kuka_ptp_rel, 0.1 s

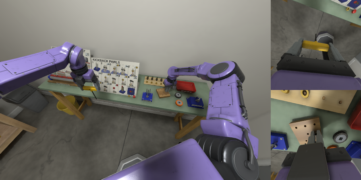R joints 113 48 21 70 -34 -60 24, 538 -486 44, 0 0 -100, -17 -98 0, 8. L joints 120 23 64 82 88 100 -5, 547 93 287, 0 1 -100, -43 -90 -1, 83. Torso joints 839. Base. Camera 123 -27 691, 61 -22 -76, -35 -94 0

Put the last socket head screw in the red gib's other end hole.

R: PTP_REL {A1 1.20, A2 0.26, A3 -0.50, A4 0.81, A5 -0.17, A6 -0.36, A7 0.41}
R: GRIP(0.3)
L: PTP_REL {A1 0.02, A2 0.06, A3 0.00, A4 0.08, A5 -0.01, A6 -0.02, A7 0.03}
L: GRIP(73.4)
